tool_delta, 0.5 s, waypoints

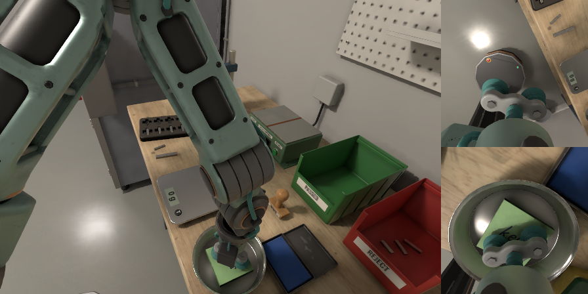R 45 469 218, 0 100 0, 95 0 -32, 40. L -325 212 504, 0 100 0, 95 0 -32, 40. Camera 501, 3 63 78, 100 -5 0

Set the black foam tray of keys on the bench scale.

R511490450500500500500 L500500500500500500500
